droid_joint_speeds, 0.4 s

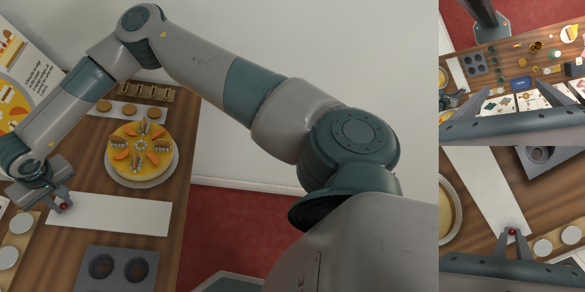R joints 81 38 -109 93 -99 67 -91, 613 -235 26, 0 0 -100, 50 87 0, 19. L joints 96 43 -62 119 -69 115 -98, 476 215 432, 0 0 -100, 0 100 0, 128. Torso joints 775. Base. Camera 245 -4 801, -1 -56 -83, -98 -17 13

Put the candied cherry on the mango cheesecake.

[0.04, 0.03, 0.01, 0.05, 0.02, 0.04, 0.01, 0.87, 0.00, 0.00, 0.00, 0.00, 0.00, 0.00, 0.00, 0.00, 0.000, 0.000, 0.000, 0.000]
